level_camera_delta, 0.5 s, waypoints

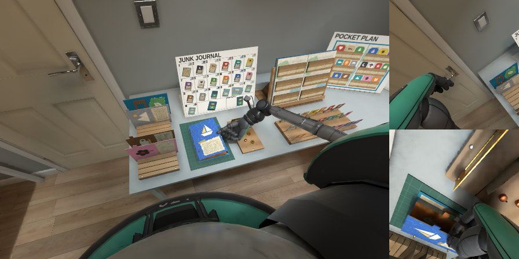R 121 554 354, -96 14 -24, 17 98 -8, 0, tips 15 40 124, 17 52 125, 7 45 63, -10 42 56, -22 42 51. L -362 71 242, 0 100 0, 25 0 -97, 96, tips 15 12 123, 21 -106 124, 4 -106 125, -13 -107 122, -28 -104 102. Base. Head -14 54. Camera 578, 1 83 56, 100 -1 0

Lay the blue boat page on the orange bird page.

R500501500500500500500t500501499i500499499m500500500r500500500l500500500 L500500500 B500500500
